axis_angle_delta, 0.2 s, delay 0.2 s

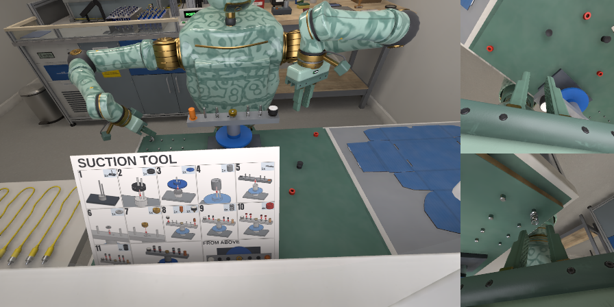R 310 -329 55, -43 34 -84, -63 -77 0, 28. L 420 197 216, 0 0 -100, 50 -86 1, 25. Base. Camera 986 -5 577, -72 -2 -70, 2 100 -5

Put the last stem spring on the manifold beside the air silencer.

right position: 0.2 -0.1 -2.3; rotation: -0.57 0.80 -0.19 0.2
left position: 0.0 0.0 0.0
